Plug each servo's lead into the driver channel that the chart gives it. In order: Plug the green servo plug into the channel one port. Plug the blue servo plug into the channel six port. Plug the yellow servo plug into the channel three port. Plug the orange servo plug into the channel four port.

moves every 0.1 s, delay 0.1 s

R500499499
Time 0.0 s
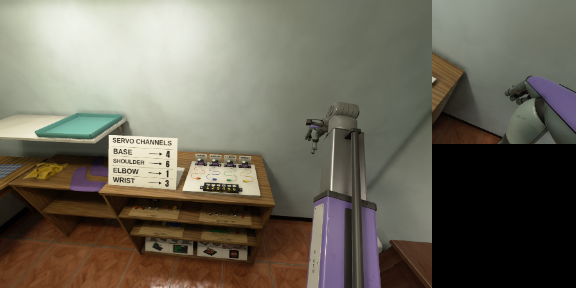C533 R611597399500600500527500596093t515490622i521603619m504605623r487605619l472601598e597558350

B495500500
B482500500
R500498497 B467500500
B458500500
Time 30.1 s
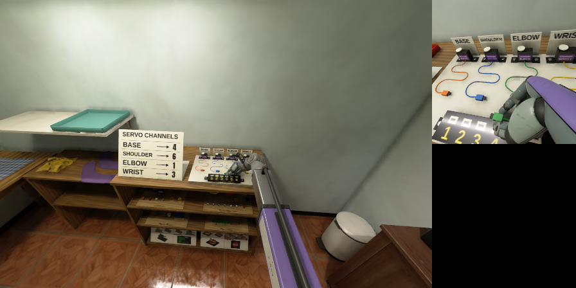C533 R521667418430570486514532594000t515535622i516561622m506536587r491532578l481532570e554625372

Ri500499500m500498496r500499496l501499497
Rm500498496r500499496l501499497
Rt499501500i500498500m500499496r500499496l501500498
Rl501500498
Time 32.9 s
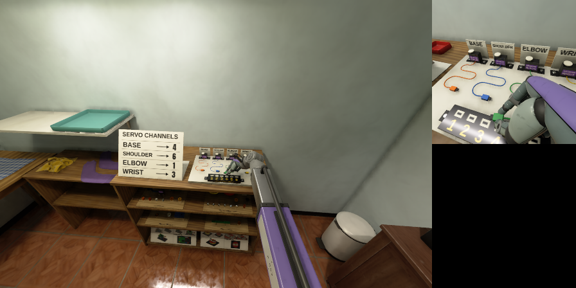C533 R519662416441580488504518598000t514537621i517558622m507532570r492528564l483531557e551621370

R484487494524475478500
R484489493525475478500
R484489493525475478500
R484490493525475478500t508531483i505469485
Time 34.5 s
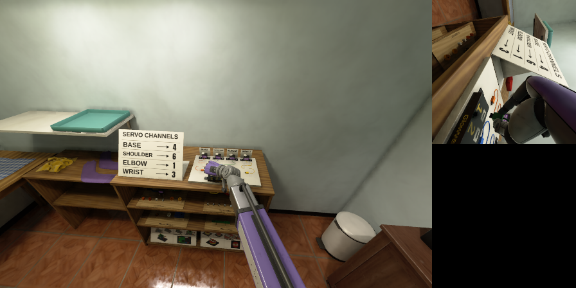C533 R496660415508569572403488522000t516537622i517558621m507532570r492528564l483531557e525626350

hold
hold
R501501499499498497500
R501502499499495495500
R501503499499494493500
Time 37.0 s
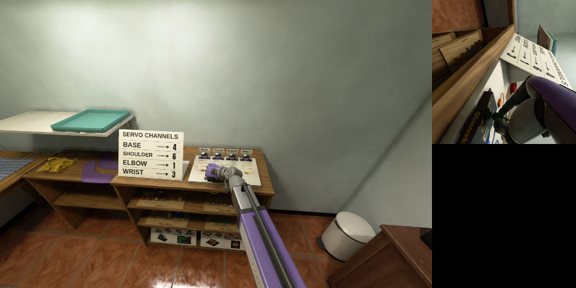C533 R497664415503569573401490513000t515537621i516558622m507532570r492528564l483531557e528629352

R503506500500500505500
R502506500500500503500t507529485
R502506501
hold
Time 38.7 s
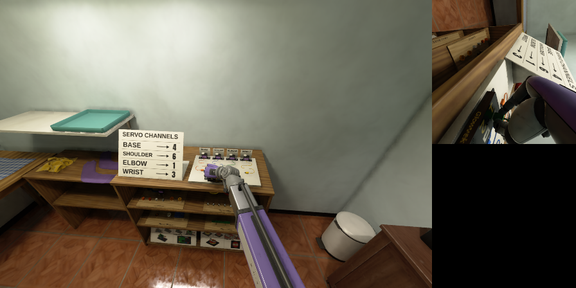C533 R496665415509569572401499514000t515537622i517558621m507532570r492528564l483531557e525627353

Rt500502500i500498500r500500499
Rt500499500i500501500r500500501
Rr499500500
Rt501500499i500501500r500500499
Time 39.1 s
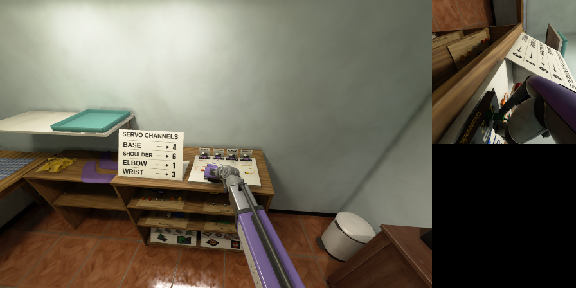C533 R496665415509569572401499513000t515535622i516560622m507532570r493528565l483531557e525628353

Rt501500499r500500499
Rt501496500i500504501
Rt500495500i499506501m500501508r500500503l500500506
Ri499504500m500501510r499502509l500500505
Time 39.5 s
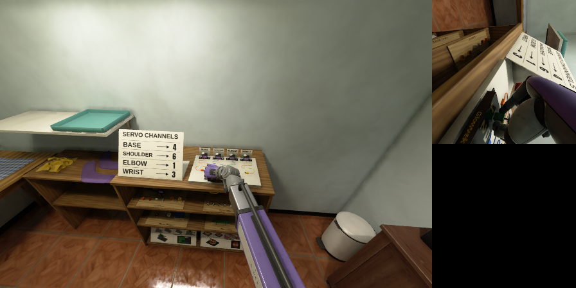C533 R496665415509569572401499513000t516533622i516562622m507532570r493528564l483531557e525628353

Rt499499500m500501507l499501509
Rm499500506r499501504l500501505
Rm499501505r500501503l500501504
R500498499m499501505r500501503l500501502
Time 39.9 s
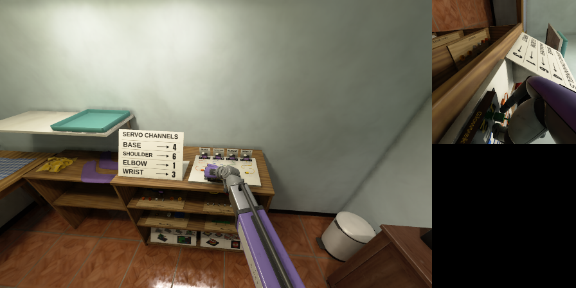C533 R496665415509569572401499513004t515530622i515565622m507533581r492530573l482531565e525628353

Rm500501503l500501502
R499498499m500501502r499501503l500501502
Ri500499500m500501502l500500504
Rm500501502
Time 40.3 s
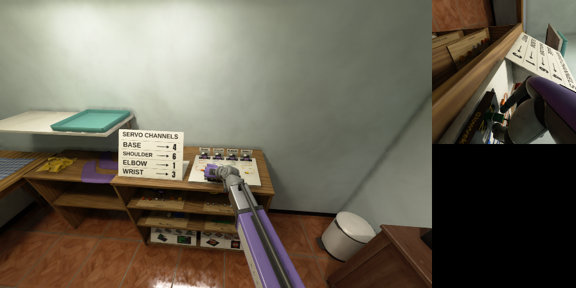C533 R496665415509569572401499513004t515530622i515565622m506534585r491531577l482532568e525627353

R501499499m500502502
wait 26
R500497496t501501500i500504501
R500494493t501506498i500499500m500499498r500499497l501500499
R499485488500501500500t500499500i499502500m500500499r500500499l500500501
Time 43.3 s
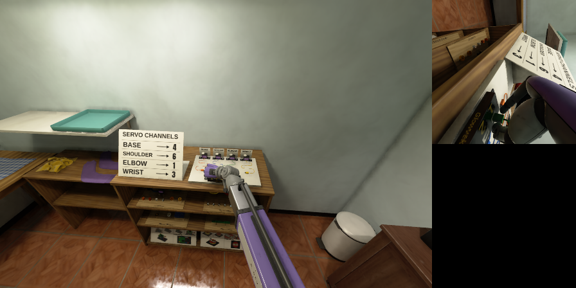C533 R496665414509569572401499513005t515531622i515565622m506536587r491532579l482532570e525627352

R499478486499503501500t500499500i500501500
R498474491497512504500t500496501i500501500m500500501
R499476500494522509500m500500501
R500481509492532513500
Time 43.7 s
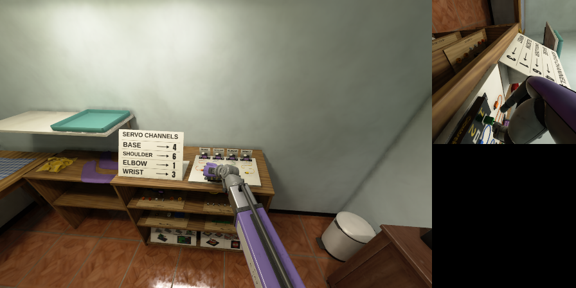C533 R495658410512570570402498519006t515531621i515567623m506536586r491532578l482532570e523622348

R501487513491537515500
R501492515490540515500
R502496515490541515500
R503499515490542515500
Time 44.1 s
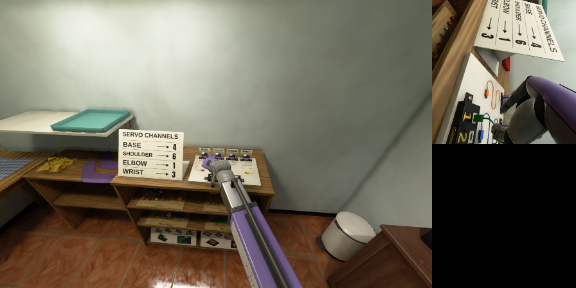C533 R496653414526581552422487561007t515529622i515566622m506536587r491532578l482532570e514616349

R504501515490542515500
R504501516490542515500
R504501516490541515500
R504501515490541515500
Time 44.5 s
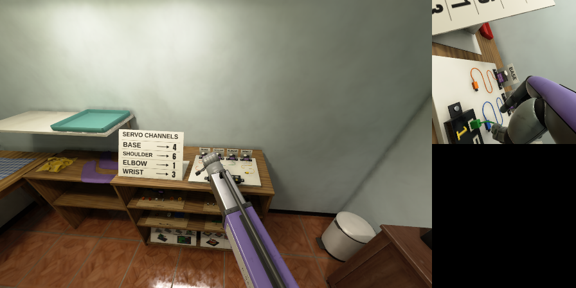C533 R497654418530591527461485591007t515529622i515566622m506536587r491532578l482532570e504613358

R506503515490540515500
R506509515491537514500
R506516514492531511500
R504519511494523508500
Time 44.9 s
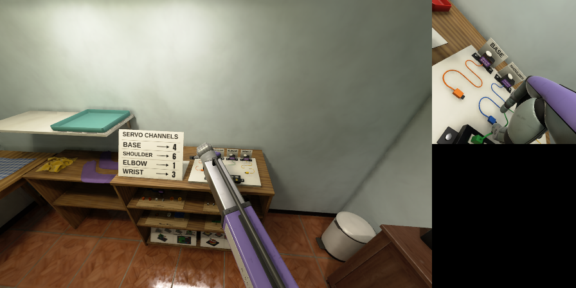C533 R498656424515599500520497598007t515529622i515566622m506536587r491532578l482532570e498609373

R503516508496515505500
R502510503498508503500
hold
R500500499
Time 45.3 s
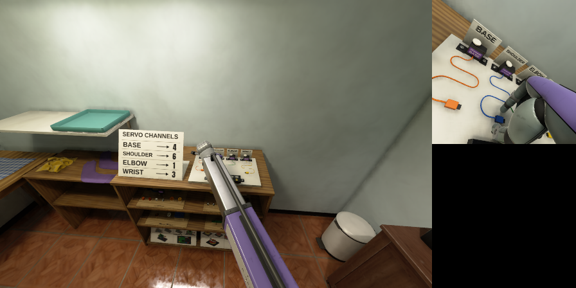C533 R499662427506599491542506590007t515529622i515566622m506536587r491532578l482532570e497613381

hold
hold
R501502501500499500500
R502506503
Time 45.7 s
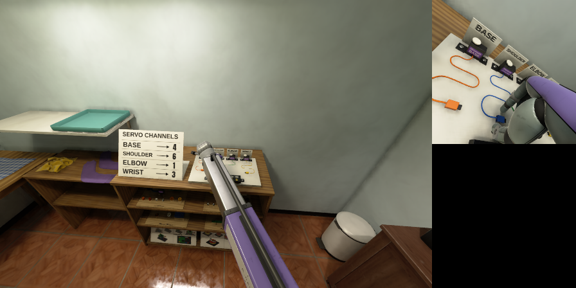C533 R499663427506599491543506590007t515529622i515566622m506536587r491532578l482532570e496613381

R503511505501499500500
R504514504501499500500
R507511502
R509507500
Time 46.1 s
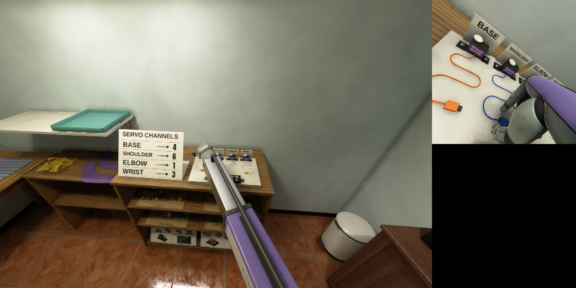C533 R500667429506599492542505591007t515529622i515566622m506536587r491532578l482532570e497616383

R511503499
R510501499
R508500499
R505500499
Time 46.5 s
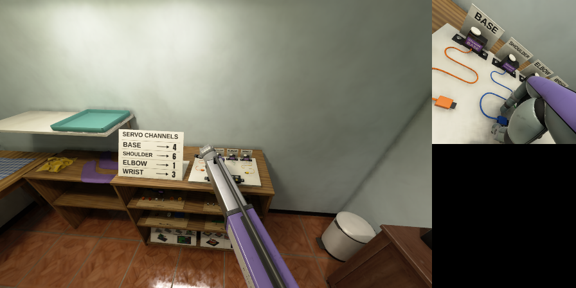C533 R503669429506599492541505591007t515529622i515566622m506536587r491532578l482532570e500619383

hold
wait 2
Rt500503500i500501500
R500499499t500505500i500500501
hold
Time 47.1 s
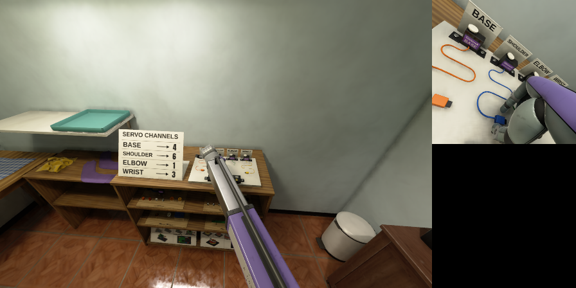C533 R504669429506599492541505591006t515530622i515566622m506536587r491532578l482532570e501619383

Rt500504500i500499500
Rt499504500i500496499
hold
Rt500503500i500499500
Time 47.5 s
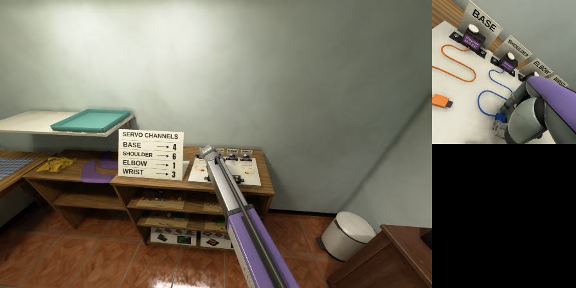C533 R504670429506599492541505591000t515535622i515565622m506536587r491532578l482532570e501619383

Rt500499500i499504501
Rt501502499i500503500m500499498r500499498l501500499
Rt500503499i500501500m500499497r500499497l501500498
Rt500504499i500499500m500499496r500499496l501500498
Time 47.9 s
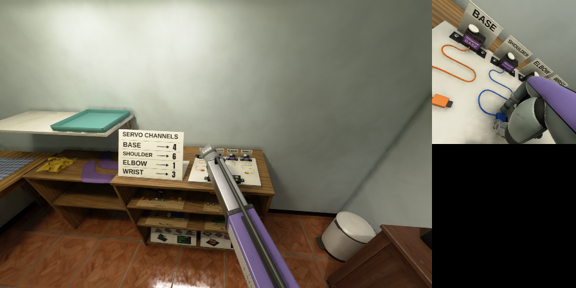C533 R504670429506599492541505591000t515537622i515566623m506536587r491532578l482532570e501619383

Rl501500498
Rm500499498r500499497
hold
Ri500498500
Rt500502500
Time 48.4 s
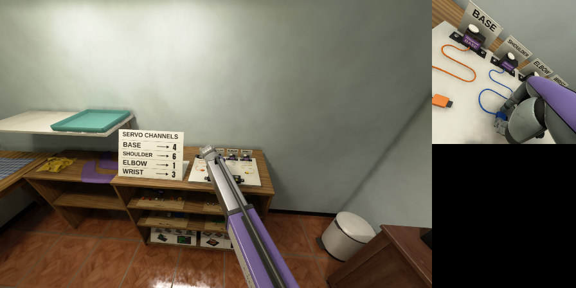C533 R504670429506599492541505591000t515539621i515565623m506535583r491530575l482531567e501619383

hold
Rl501500500
hold
Rt500503499i500498500
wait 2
R498499499
R495497499
R494492499
R496485498
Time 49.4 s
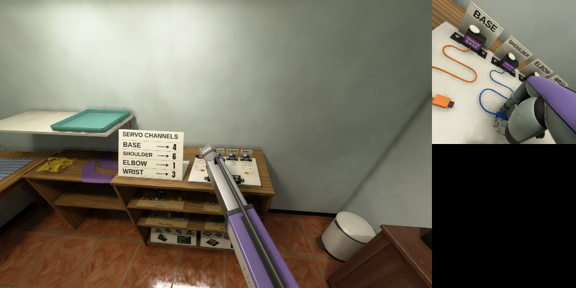C533 R503669429506599492541505591000t515539622i515565623m506535583r491530574l482531566e500619383

R503478489
R511476478i500499500
R500499500t499499501i500499500m500501504r500501504l500501505
R496509509t500502500i501495499
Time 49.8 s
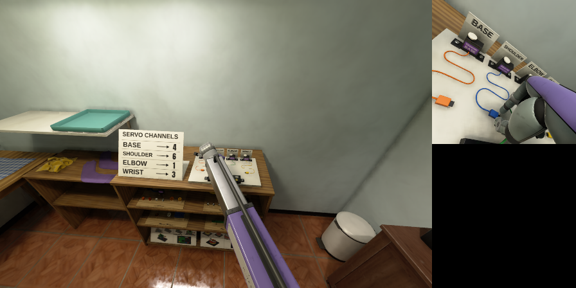C533 R500662431506599492541505591000t515540621i516564622m506535583r491530574l482531566e498611383

Rt500503500
Rt500505500l500501501
Ri499503501
Rt499505500i499505501
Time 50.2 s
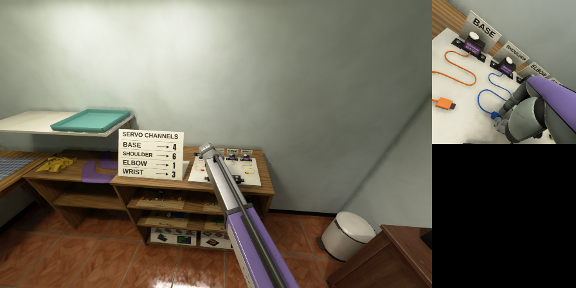C533 R500663433506599491541505591000t516540622i516559621m506536585r491531579l482532570e497613386

Rt499504499i499503501
Rt499500499i500497500m500500501
R500498500500498500500t499493499i500499500
R501498501501495500500t500491499i500503501
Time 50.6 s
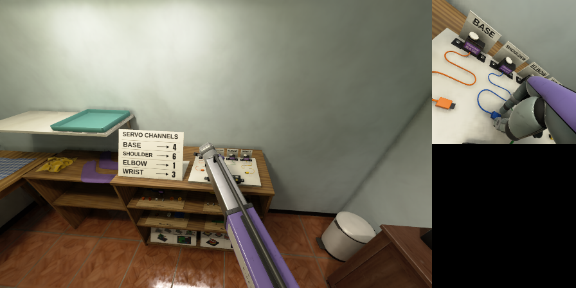C533 R502665429506599492541505591000t516540623i516562622m506537586r491531579l482532570e499615382

R501498502502491500500t500492499
R502499503502488500500
R501499503502488500500
R501500502501491500500
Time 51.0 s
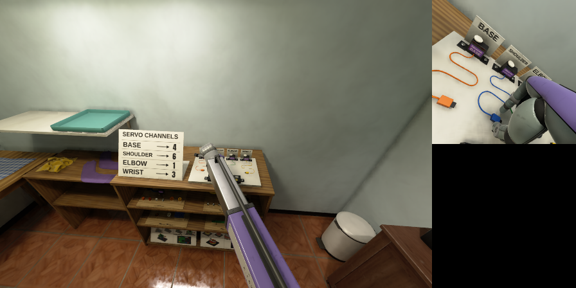C533 R502665430507600494532504595004t515531622i516565623m506536587r491531579l482532570e501616381

R501501501501495500500
R501503500
R501506499
R501507499
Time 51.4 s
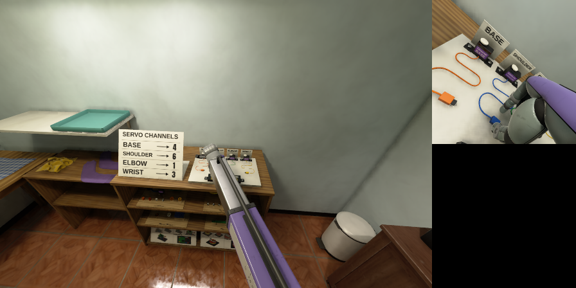C533 R502666431508600496524502597005t515531622i516565623m506536587r491531579l482532570e503617381

R501506499
R501504499
R500502499
hold
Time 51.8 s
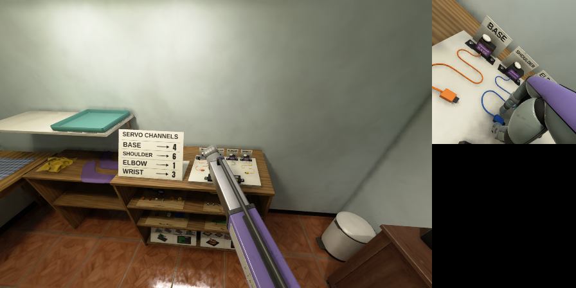C533 R503669431508600496524503597005t515531622i516565623m506536587r491531579l482532570e504619381

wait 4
R501498499
hold
hold
hold
R501499499t500503500i500497500
Rt500505500i500495499
Rt500505500
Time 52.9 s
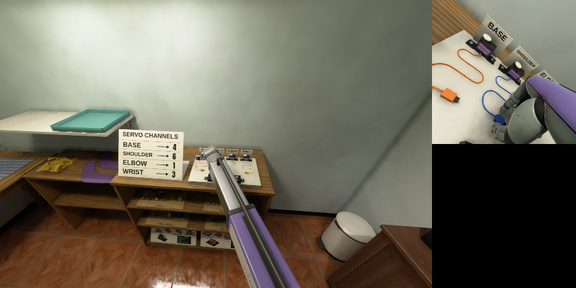C533 R502669431508600496524502597004t515531622i516564623m506536587r491531579l482532570e504619381

R501499499t500504500i501496499
Rt500504500i500502500
Rt500499500i499506501
Rt500502499i499504501m500499499r500500498l501500499
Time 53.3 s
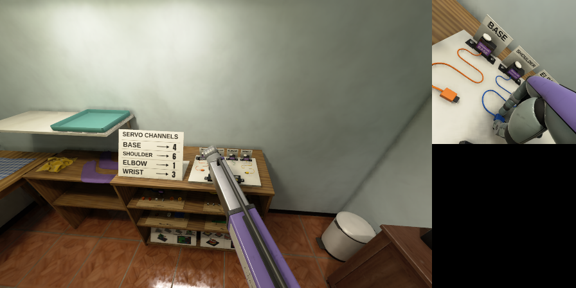C533 R503669431508600496524502597000t515536622i516560622m506536587r491531579l482532570e504619381

Rm500499497r500499496l501500498
Rt500503499m500499496l501499497
Rt500500501m500501501r500500501l500500502
Rt500503501i501496500m500501503
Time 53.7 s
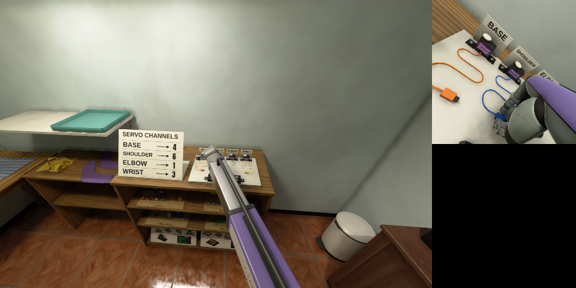C533 R503669431508600496524502597000t515537621i515565623m506536584r491531576l482532568e504619381

Ri501495499
Rt500505500
Rt500504498m500499499r500500498l501500500
R501500499m500499497r500499496l501500497
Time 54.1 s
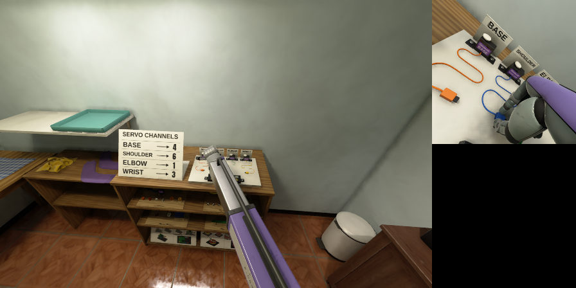C533 R503669431508600496524502597000t515538623i516562622m506536586r491531579l482532571e504619381

Ri500496500m500498496
Rm500498496r500499496l501500497
Rm500498496r500499496l501500498
Rl501500498
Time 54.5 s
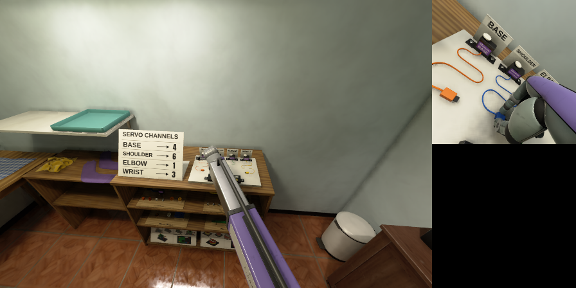C533 R503669431508600496524502597000t515539622i516563622m506535583r491530575l482532567e504619381

hold
R500499499
hold
hold
R501500499
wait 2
R500499499
R500498499
R497496500
R494494500
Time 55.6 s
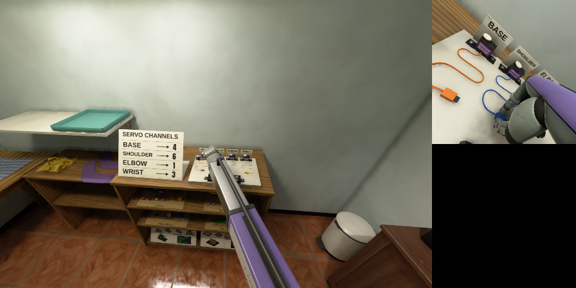C533 R502669431508600496524503597000t515538622i516562622m506534581r492530573l482532565e504619381

R493488500
R494482499
R498474497
R503469494
